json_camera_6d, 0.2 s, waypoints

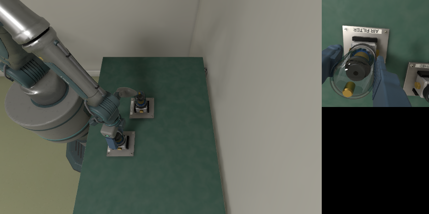R -184 109 794, -2 45 89, 22 -87 45, 58. Base. Camera 1695, 0 -47 -89
{"arm": {"position": [-0.184, 0.109, 0.794], "rotation": [-0.976, -0.203, 0.078, 0.216, -0.867, 0.448], "gripper": 0.058}, "base": [0.000, 0.000, 0.000]}

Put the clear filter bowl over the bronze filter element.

{"arm": {"position": [-0.173, 0.115, 0.792], "rotation": [-0.743, -0.593, 0.309, 0.669, -0.662, 0.338], "gripper": 0.050}, "base": [0.000, 0.000, 0.000]}
